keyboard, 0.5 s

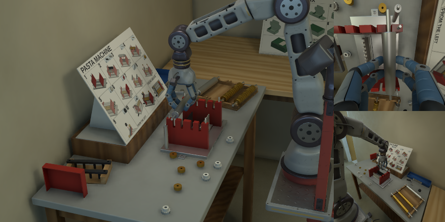R 17 849 1670, -1 100 0, -94 -1 35, 21, tips 19 -18 146, 18 19 146, -18 19 146, -18 -18 146. Base. Camera 976, -2 46 89, 100 5 0

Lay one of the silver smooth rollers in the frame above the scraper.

> f13 x15
